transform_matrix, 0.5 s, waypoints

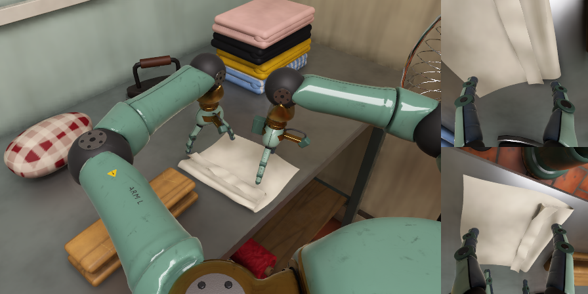R 437 68 43, -2 11 -99, -92 39 7, 83, tips 0 -49 96, 0 50 97. L 505 176 44, 5 -1 -100, -37 93 -3, 83, tips 0 50 96, 0 -49 97. Camera -78 164 531, 76 -1 -65, -2 -100 -1
right matrix: -0.399 -0.917 -0.023 0.437 -0.912 0.394 0.113 0.068 -0.094 0.066 -0.993 0.043; gripper: 0.083; thumb: 0.000 -0.049 0.096; index: 0.000 0.050 0.097
left matrix: -0.928 -0.370 0.049 0.505 -0.371 0.929 -0.012 0.176 -0.041 -0.029 -0.999 0.044; gripper: 0.083; thumb: 0.000 0.050 0.096; index: 0.000 -0.049 0.097

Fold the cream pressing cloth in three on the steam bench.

right matrix: 0.011 -0.996 -0.094 0.453 -0.976 -0.031 0.217 0.080 -0.219 0.089 -0.972 0.043; thumb: 0.000 -0.050 0.096; index: 0.000 0.049 0.097
left matrix: -0.992 0.085 0.089 0.480 0.080 0.995 -0.050 0.174 -0.093 -0.043 -0.995 0.045; index: 0.000 -0.050 0.097
